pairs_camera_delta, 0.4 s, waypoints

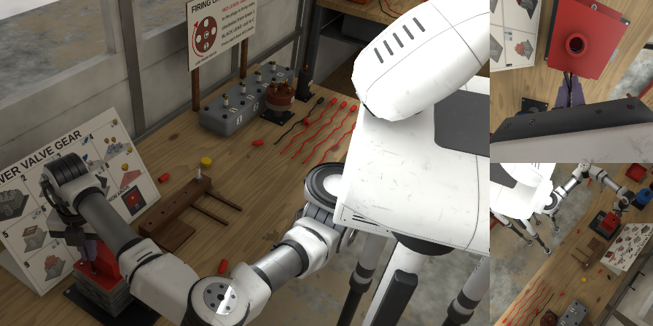R -328 191 940, -5 76 65, 100 6 1, 4. Base. Camera 957, 5 -76 -64

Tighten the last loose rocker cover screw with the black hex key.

position x=-1 y=+0 z=+1 rotation rx=-2.7 ry=+39.9 rz=+34.1 grip=-4 | base forward=+0 left=+0 turn_left=+0.0
